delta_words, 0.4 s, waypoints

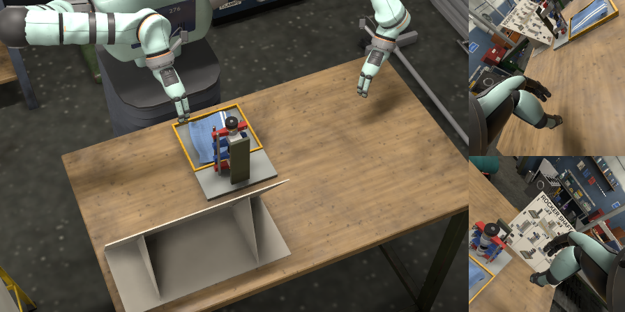R -146 1269 1117, 1 100 0, 41 -1 -91, 48, tips 12 9 105, 18 70 105, 4 69 106. L 342 1446 1349, 0 100 0, 45 0 89, 40, tips 13 -13 104, 18 -65 105, 3 -66 105. Base. Camera 1549, -1 79 61, 100 1 0

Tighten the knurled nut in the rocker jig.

R left 62 up 11 near 12 ccw 9 open 1t499500499i500501500m500501500 L right 1 away 1 tipaway 0 close 1t500501500i500500500m500500500 B500500500
